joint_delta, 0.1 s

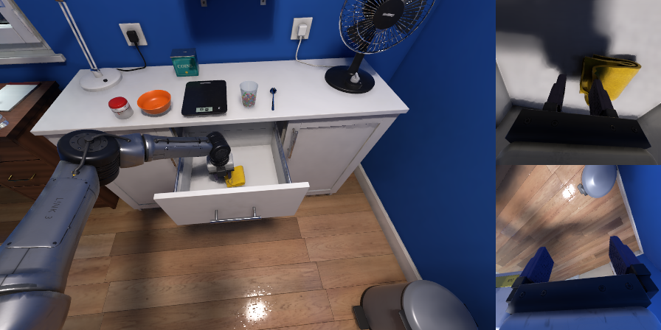R joints 7 116 10 103 120 -99 16, 365 -504 1060, 0 0 -100, 0 -100 0, 94. L joints 82 38 -111 78 88 -63 72, 588 268 621, 1 0 -100, 50 -87 0, 40. Torso joints 297. Base. Head 20 54. Camera 228 25 1277, 54 20 -81, 35 -94 0

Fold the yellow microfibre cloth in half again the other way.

R499500500500500500500500 L508519502519499493494500 B500500500
